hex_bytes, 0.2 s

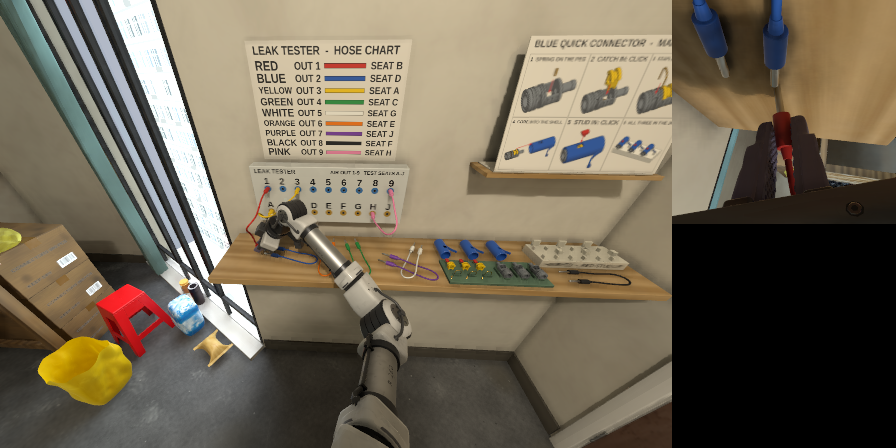R -257 468 591, -62 74 28, -5 32 -95, 13. Base. Camera 1366, 0 54 84, 100 0 0

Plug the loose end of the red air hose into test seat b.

7FF7FE7F38168037F2FFF800800800
